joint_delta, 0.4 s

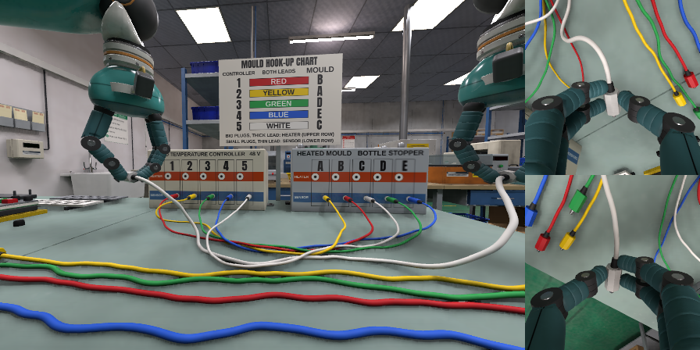R joints 110 94 -60 123 104 -98 18, 430 -299 117, 5 -7 -100, 78 63 0, 10, tips 0 -13 145, 12 13 146, -12 14 147. L joints 118 82 -67 121 104 -98 26, 446 231 115, 5 7 -100, -75 66 1, 10, tips 0 14 145, 12 -12 146, -12 -13 147. Torso joints 353. Base. Camera 182 6 123, 100 6 -5, 6 -100 0

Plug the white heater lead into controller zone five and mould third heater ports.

R508420506447475486379490t500517492i500488496m500484494 L508403505433474491380490t500484493i500512495m500515494
